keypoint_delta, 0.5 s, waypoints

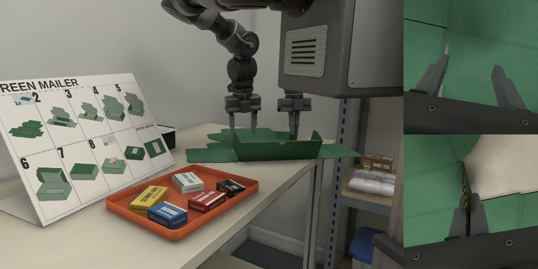R 335 263 1132, 2 99 -15, 100 0 9, 3. L 138 240 1045, 6 99 13, 99 -7 9, 60. Base. Camera 308, 0 23 97, 100 1 0

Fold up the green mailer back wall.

R502497472502503540494503539 L438505486518475552520494551 B500500500
